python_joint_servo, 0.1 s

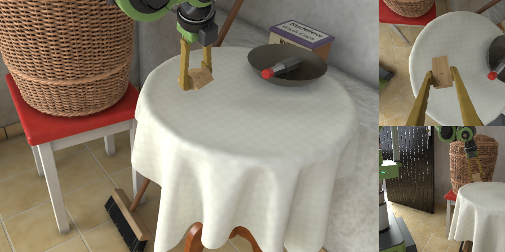R joints -38 40 137 17 77 78, 620 546 804, -1 36 -93, 66 70 27, 44. Torso joints 180. Camera 708 -181 1221, -10 79 -60, 99 16 5
arm.servo_j([-0.668, 0.698, 2.397, 0.291, 1.340, 1.354])
arm.gripper.move(0.044)
torso.move(0.180)

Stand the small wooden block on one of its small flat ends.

arm.servo_j([-0.707, 0.673, 2.390, 0.171, 1.308, 1.287])
arm.gripper.move(0.032)
